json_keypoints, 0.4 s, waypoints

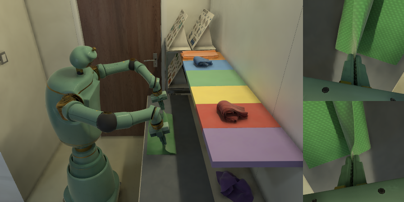R 581 -232 931, 27 1 -96, 96 0 27, 2. L 581 150 934, 27 0 -96, -96 0 -27, 3. Base. Camera 561 -1238 1767, -4 87 -49, 100 3 -3
{"right": {"points": [548.6, -232.9, 1047.0, 570.4, -232.1, 928.4, 592.0, -232.2, 934.5]}, "left": {"points": [548.3, 149.0, 1049.6, 569.8, 149.5, 931.0, 591.6, 149.6, 937.1]}, "base": [0.0, 0.0, 0.000]}

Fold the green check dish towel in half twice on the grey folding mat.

{"right": {"points": [526.1, -232.0, 1038.7, 560.3, -232.3, 923.0, 582.1, -232.4, 931.9]}, "left": {"points": [526.0, 150.3, 1039.4, 559.9, 151.3, 923.7, 581.3, 151.3, 932.3]}, "base": [0.1, 0.0, 0.000]}
